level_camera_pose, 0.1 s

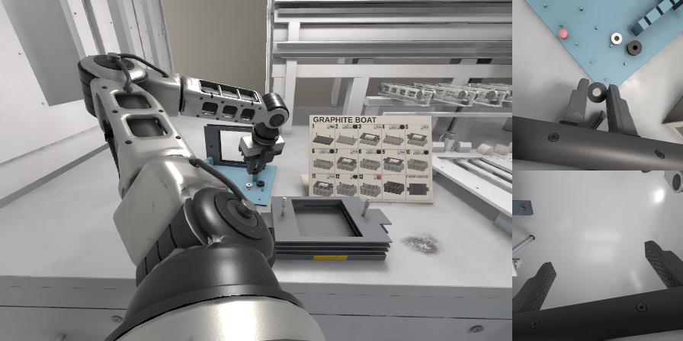R 244 236 -603, 0 100 0, -23 0 97, 110. L -4 285 553, -19 90 39, 90 0 44, 23. Base. Head 77 28. Camera 1259, 0 47 88, 100 0 0
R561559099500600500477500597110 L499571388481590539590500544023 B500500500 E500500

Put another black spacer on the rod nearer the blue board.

L506569377479590538588500547000 E499500
